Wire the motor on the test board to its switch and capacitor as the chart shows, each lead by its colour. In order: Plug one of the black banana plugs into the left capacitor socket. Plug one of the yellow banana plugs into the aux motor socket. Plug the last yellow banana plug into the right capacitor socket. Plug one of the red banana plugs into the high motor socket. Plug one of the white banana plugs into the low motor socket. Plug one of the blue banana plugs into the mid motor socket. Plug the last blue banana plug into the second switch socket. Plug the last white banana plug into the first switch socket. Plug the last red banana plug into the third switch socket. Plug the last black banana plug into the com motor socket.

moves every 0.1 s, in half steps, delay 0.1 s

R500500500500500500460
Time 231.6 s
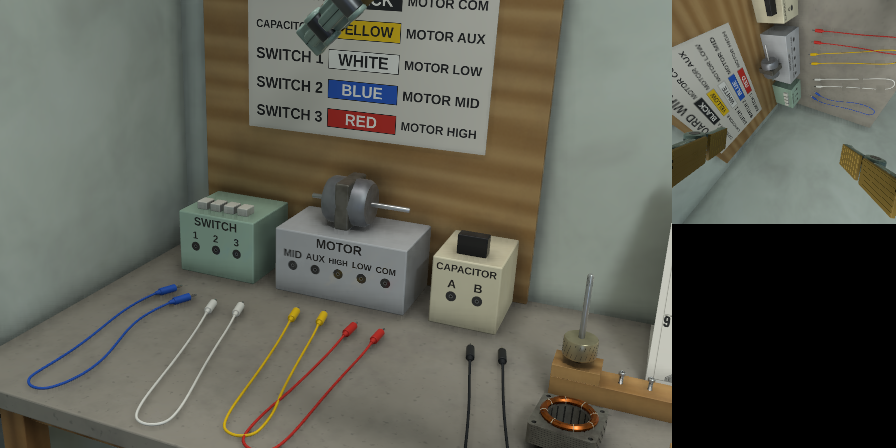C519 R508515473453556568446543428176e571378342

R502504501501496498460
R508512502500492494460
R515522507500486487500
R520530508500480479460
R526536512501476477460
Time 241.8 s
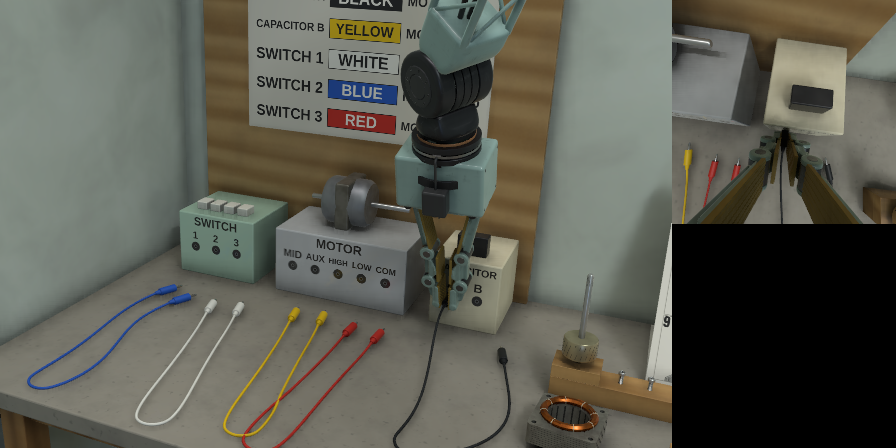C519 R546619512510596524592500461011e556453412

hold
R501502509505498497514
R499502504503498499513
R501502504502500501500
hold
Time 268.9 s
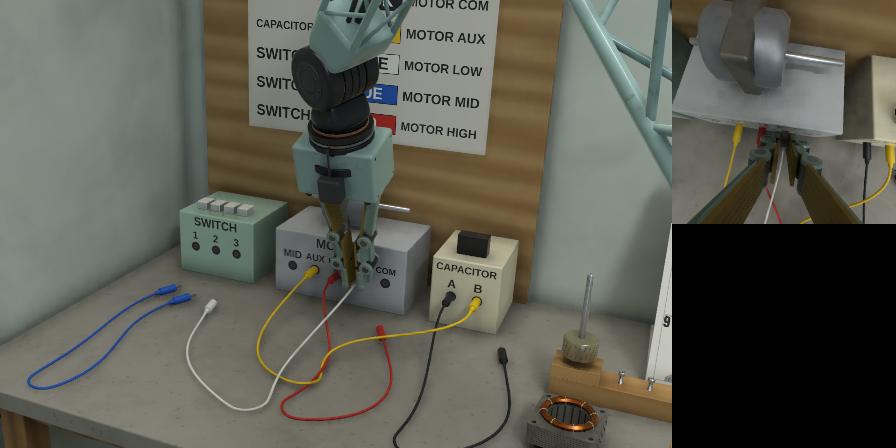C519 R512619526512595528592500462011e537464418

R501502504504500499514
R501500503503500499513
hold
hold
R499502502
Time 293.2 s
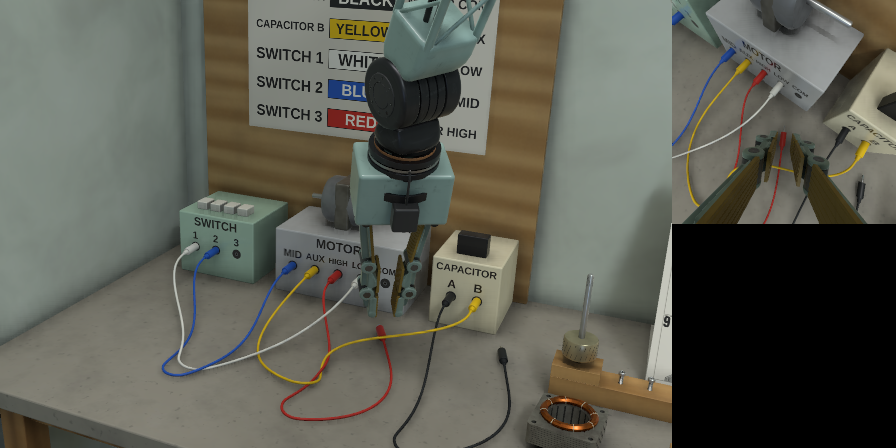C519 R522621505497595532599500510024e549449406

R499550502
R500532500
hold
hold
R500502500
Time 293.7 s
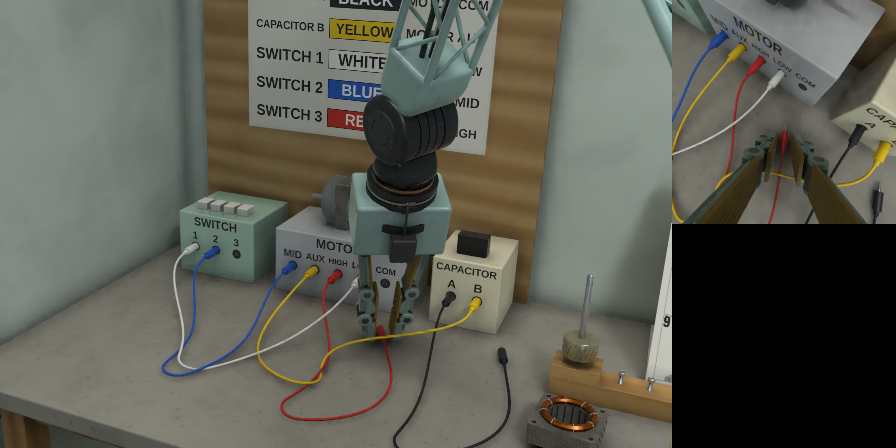C519 R522630505497595532599500510024e547454412

hold
hold
R500500500500498500476
hold
hold
hold
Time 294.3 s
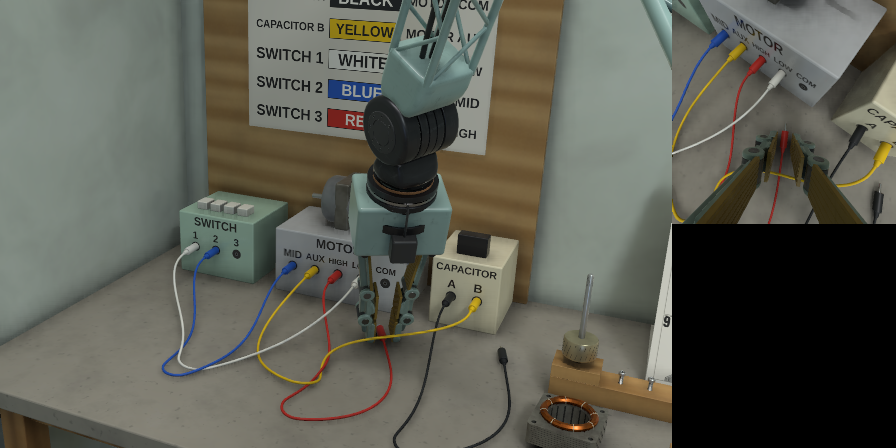C519 R522630505496595532599500511024e547454412

hold
hold
R500492500500502500500
R500476500500504500500
R499450502500508500500
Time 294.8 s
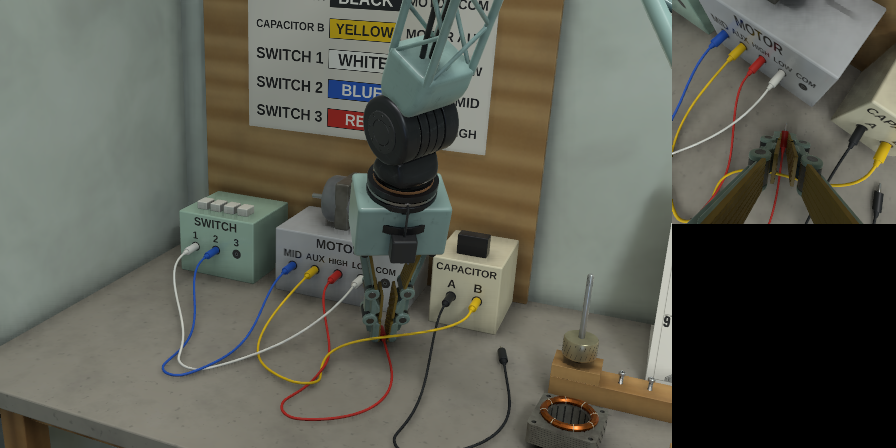C519 R522629505497595532599500511011e547454411

R497424503500514500500
R480422511498516499500
R447448530498518499500
R418480548499518497500
R408496553501518498500
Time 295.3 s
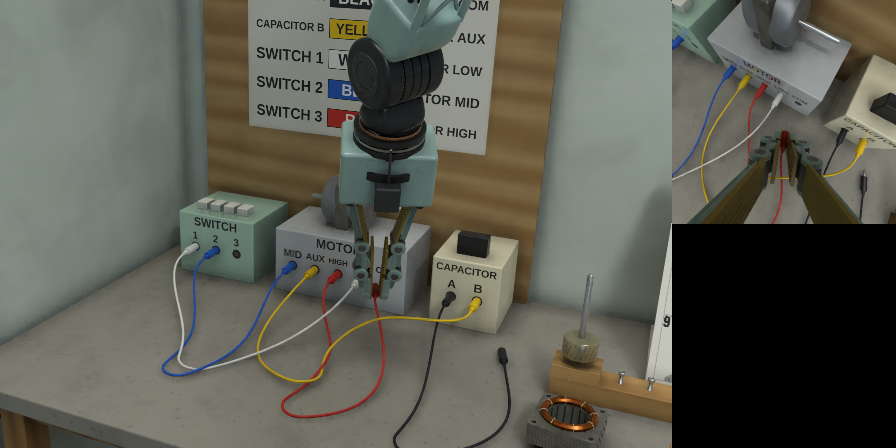C519 R517613508500595532600501498011e546448404

R408500553502516501500
R408502553504516501500
R408500553506516502500
R408500553506514502500
R408502553504514501500
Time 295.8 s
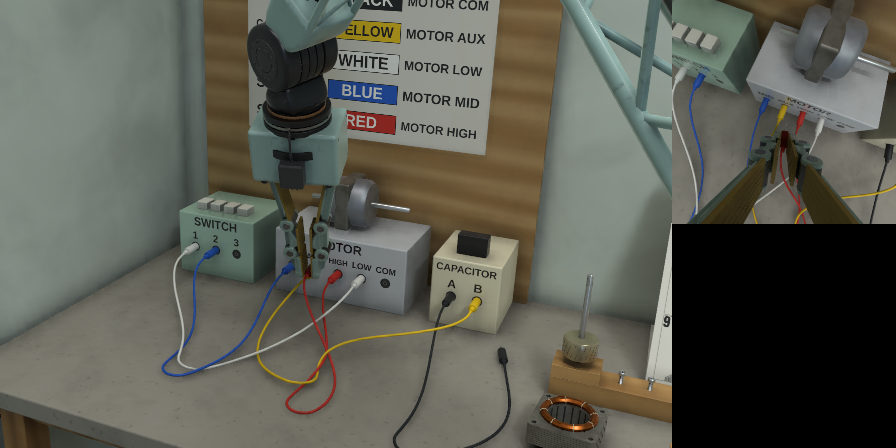C519 R492612522507595530598499481011e529461412

R406504553504516501500
R408502553506516502500
R408500553506516502500
R422508549504514501500
R443520541504508501500
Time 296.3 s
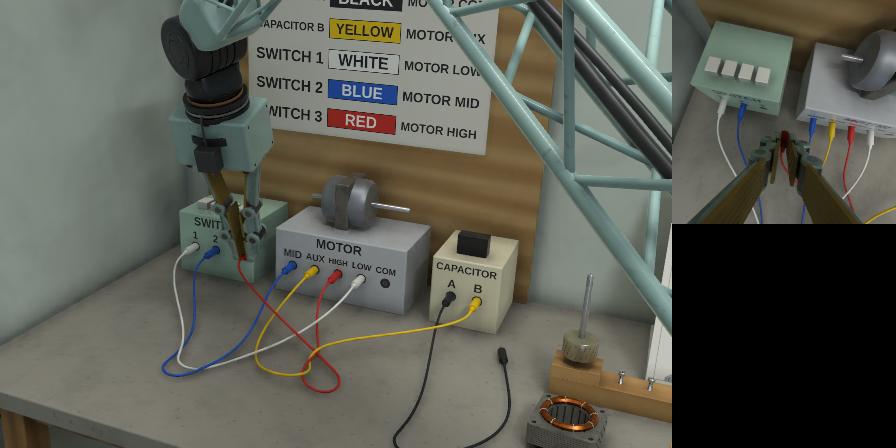C519 R466612535512595529594499466011e512481420

R467530532506504502500
R489534522
R500530513
R505516506
hold
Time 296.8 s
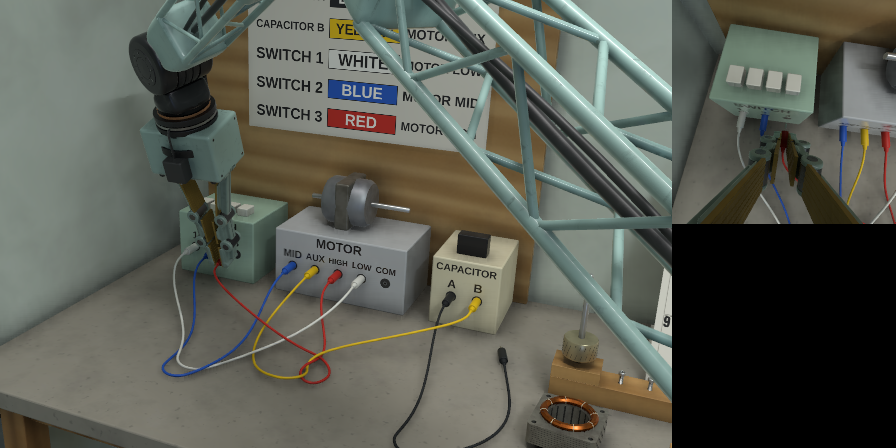C519 R458619543513595529592499461011e505494426

hold
hold
R500502500
hold
hold
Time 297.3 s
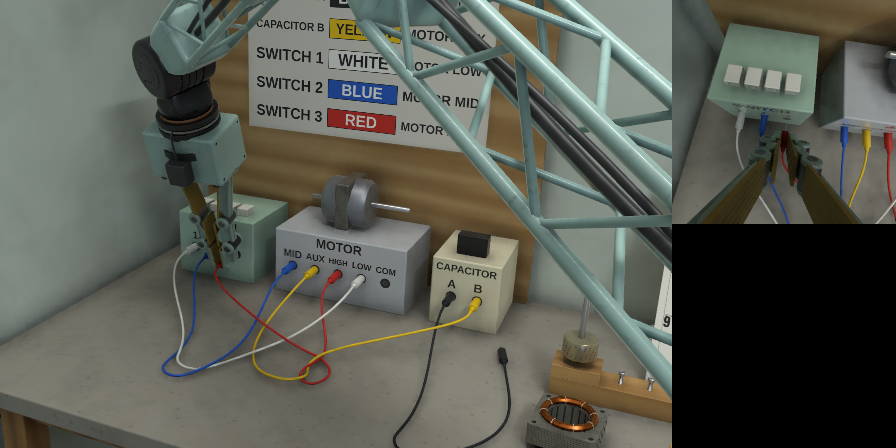C519 R458619543513595530592500462011e506494426

R503500505
R505500510
R506500514
R505500516
R507500517
R507502517
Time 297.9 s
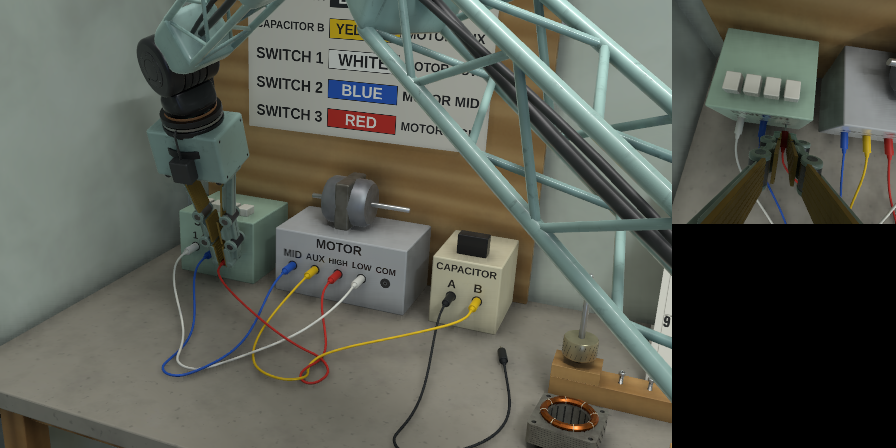C519 R459619546513595529592500462011e506496427

R507502517502500501500
R507502517
hold
hold
hold
